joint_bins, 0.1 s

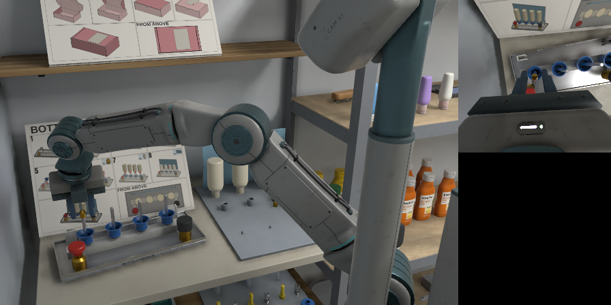R joints -51 40 7 63 -23 68 63, 493 508 122, 34 0 -94, 0 -100 0, 30. Torso joints 329. Base. Camera -457 497 633, 87 -33 -38, -35 -94 0

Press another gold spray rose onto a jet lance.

128 128 128 128 128 128 128 69 128 128 128 128
